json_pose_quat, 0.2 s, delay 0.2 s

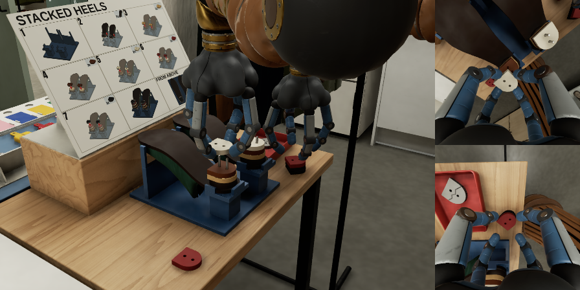R 360 -413 66, 0 0 -100, -62 78 1, 61, tips 0 -40 179, 40 0 179, 0 40 179, -40 0 179. L 420 -140 173, 0 1 -100, -8 -100 0, 42, tips 0 31 179, 30 0 179, 0 -31 179, -31 0 179. Camera 59 504 529, 45 -78 -44, -87 -49 -1
{"right": {"position": [0.360, -0.413, 0.066], "rotation": [0.002, 0.331, -0.944, -0.003], "gripper": 0.061, "thumb": [0.000, -0.040, 0.179], "index": [0.040, 0.000, 0.179], "middle": [0.000, 0.040, 0.179], "ring": [-0.040, 0.000, 0.179]}, "left": {"position": [0.420, -0.140, 0.173], "rotation": [0.003, -0.999, 0.041, 0.000], "gripper": 0.042, "thumb": [0.000, 0.031, 0.179], "index": [0.030, 0.000, 0.179], "middle": [0.000, -0.031, 0.179], "ring": [-0.031, 0.000, 0.179]}}

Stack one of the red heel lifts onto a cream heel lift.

{"right": {"position": [0.359, -0.414, 0.040], "rotation": [0.001, 0.339, -0.941, 0.001], "index": [0.041, 0.000, 0.179], "ring": [-0.041, 0.000, 0.179]}, "left": {"position": [0.421, -0.152, 0.157], "rotation": [0.000, -0.999, 0.042, -0.001], "gripper": 0.027, "thumb": [0.000, 0.022, 0.174], "index": [0.016, 0.000, 0.173], "middle": [0.001, -0.018, 0.174], "ring": [-0.019, 0.000, 0.173]}}
